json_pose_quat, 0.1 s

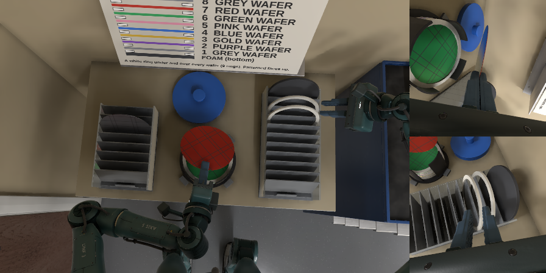R 566 -276 1036, 15 62 -77, 99 -13 9, 16. L 395 36 1009, 87 -8 -48, 47 -12 87, 0. Base. Camera 309 29 1957, 17 1 -98, 6 -100 0
{"right": {"position": [0.566, -0.276, 1.036], "rotation": [0.193, -0.696, -0.632, -0.280], "gripper": 0.016}, "left": {"position": [0.395, 0.036, 1.009], "rotation": [0.363, 0.657, 0.555, 0.358], "gripper": 0.000}, "base": [0.000, 0.000, 0.000]}

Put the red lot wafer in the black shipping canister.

{"right": {"position": [0.574, -0.279, 1.025], "rotation": [0.207, -0.686, -0.669, -0.196]}, "left": {"position": [0.371, 0.036, 0.997], "rotation": [0.382, 0.636, 0.575, 0.344]}}
